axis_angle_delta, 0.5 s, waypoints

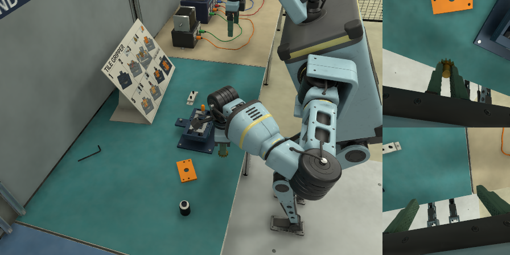R 409 -139 256, 0 0 -100, 0 -100 0, 110. L 324 422 112, 0 0 -100, 18 -98 0, 15. Base. Camera 176 1073 880, 26 -66 -70, -95 -30 -7

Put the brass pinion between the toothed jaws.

right position: 0.0 0.0 0.0
left position: 7.1 -11.1 3.0; rotation: 0.13 0.00 0.99 3.1; gripper: 0.0
base: 0.0 0.0 0.0
